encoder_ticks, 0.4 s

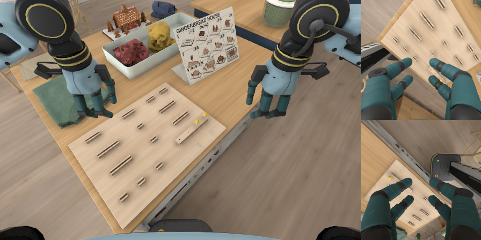R joints 89 57 -72 120 -81 105 64, 400 -204 350, -1 1 -100, -100 0 1, 28, tips 19 -22 131, 19 22 131, -19 22 131, -19 -22 131. L joints 86 56 -69 120 97 -106 -115, 402 194 351, 0 -1 -100, 100 1 0, 29, tips 18 22 131, 19 -23 131, -19 -23 131, -19 23 131. Torso joints 835. Base. Head 0 55. Camera 129 -3 684, 57 0 -82, 0 -100 0
3064,2702,1225,3414,1122,3239,2771,28,19,-22,131,19,22,131,-19,22,131,-19,-22,131,3027,2685,1266,3411,3154,841,737,29,18,22,131,19,-23,131,-19,-23,131,-19,23,131,835,0,0,2048,2048,2674

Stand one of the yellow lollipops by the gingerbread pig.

3067,2700,1226,3423,1126,3241,2782,28,19,-23,131,19,23,131,-19,21,130,-19,-22,131,3027,2697,1269,3422,3159,843,737,29,18,23,131,19,-22,131,-19,-22,131,-19,23,131,835,47,-47,2048,2048,2675
